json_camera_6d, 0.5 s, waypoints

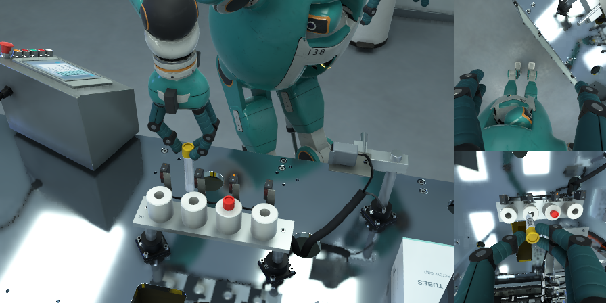R -65 -10 879, 4 73 69, 98 12 -18, 13, tips 0 -15 145, 12 15 146, -12 16 147. L 329 -283 1090, -1 73 69, -84 37 -40, 126, tips 0 75 145, 12 -74 147, -12 -74 147. Camera 898, 1 -72 -69
{"right": {"position": [-0.065, -0.010, 0.879], "rotation": [0.209, -0.678, 0.705, 0.977, 0.115, -0.179], "gripper": 0.013, "thumb": [0.000, -0.015, 0.145], "index": [0.012, 0.015, 0.146], "middle": [-0.012, 0.016, 0.147]}, "left": {"position": [0.329, -0.283, 1.090], "rotation": [0.546, 0.580, -0.605, -0.838, 0.371, -0.400], "gripper": 0.126, "thumb": [0.000, 0.075, 0.145], "index": [0.012, -0.074, 0.147], "middle": [-0.012, -0.074, 0.147]}}

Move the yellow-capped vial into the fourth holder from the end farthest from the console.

{"right": {"position": [-0.117, -0.019, 0.882], "rotation": [0.201, -0.679, 0.706, 0.979, 0.110, -0.172], "gripper": 0.010, "thumb": [0.000, -0.014, 0.146], "index": [0.012, 0.014, 0.146], "middle": [-0.012, 0.015, 0.147]}, "left": {"position": [0.328, -0.284, 1.090], "rotation": [0.546, 0.580, -0.605, -0.838, 0.371, -0.400], "gripper": 0.126, "thumb": [0.000, 0.075, 0.145], "index": [0.012, -0.074, 0.147], "middle": [-0.012, -0.074, 0.147]}}
